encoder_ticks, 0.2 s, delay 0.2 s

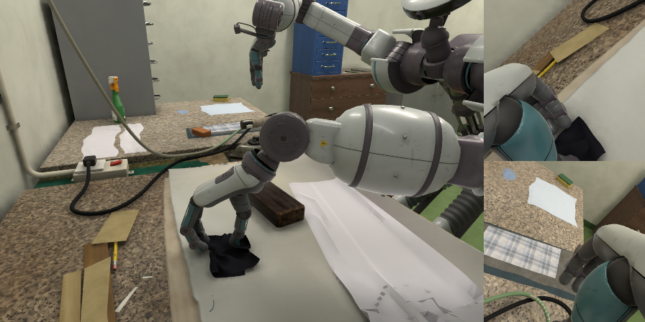R joints 166 46 -121 111 -78 116 -23, 646 -307 232, -1 1 -100, -23 -97 -1, 52, tips 22 21 153, 30 94 154, 6 94 154. L joints 109 48 -69 80 66 -58 17, 948 313 22, 3 1 -100, -97 25 -3, 40, tips 21 -27 153, 30 -86 154, 6 -89 154. Torso joints 286. Camera 1053 833 402, -27 -89 -37, -96 29 -2
3936,2573,677,3314,1159,3363,1784,52,22,21,153,30,94,154,6,94,154,3287,2593,1260,2953,2797,1383,2242,40,21,-27,153,30,-86,154,6,-89,154,286

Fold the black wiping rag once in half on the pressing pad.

3935,2573,677,3313,1158,3363,1784,53,22,21,153,29,95,155,6,95,154,3288,2584,1261,2939,2798,1383,2236,30,22,-36,152,30,-82,153,6,-86,153,286
